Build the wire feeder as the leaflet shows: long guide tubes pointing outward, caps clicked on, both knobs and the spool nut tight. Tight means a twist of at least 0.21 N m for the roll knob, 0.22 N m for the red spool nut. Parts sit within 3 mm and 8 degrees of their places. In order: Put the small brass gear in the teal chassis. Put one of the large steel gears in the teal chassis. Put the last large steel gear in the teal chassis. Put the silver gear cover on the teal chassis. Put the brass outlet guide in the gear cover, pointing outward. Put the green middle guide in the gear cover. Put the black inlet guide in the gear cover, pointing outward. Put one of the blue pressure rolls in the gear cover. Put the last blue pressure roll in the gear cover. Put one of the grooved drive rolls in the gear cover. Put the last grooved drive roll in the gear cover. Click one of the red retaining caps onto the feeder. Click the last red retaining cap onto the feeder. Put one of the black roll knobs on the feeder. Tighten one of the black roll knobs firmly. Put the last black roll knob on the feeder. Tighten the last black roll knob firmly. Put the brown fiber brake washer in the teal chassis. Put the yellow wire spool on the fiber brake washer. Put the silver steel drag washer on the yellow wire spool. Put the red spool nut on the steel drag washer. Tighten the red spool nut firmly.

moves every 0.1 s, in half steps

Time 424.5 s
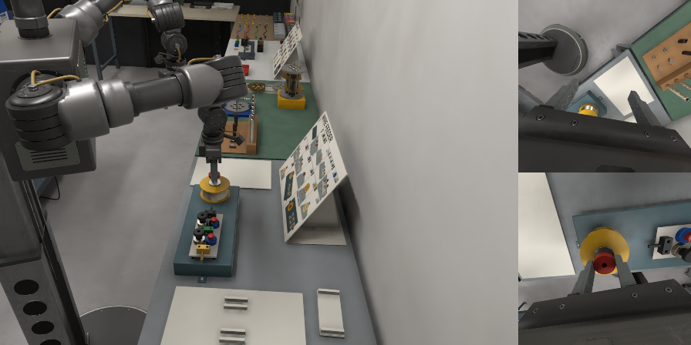C534 R467688520500600500511500401037e479587469 L431650576500600500579500562090e397553619

R500508500
R500506500
hold
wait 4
R500502500
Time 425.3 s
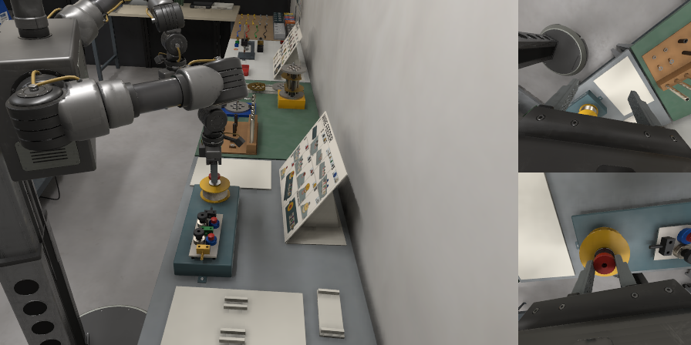C534 R467689520500600500511500401037e479588469 L431650576500600500579500562090e397553619

R501504498
R501506498
R500504500
hold
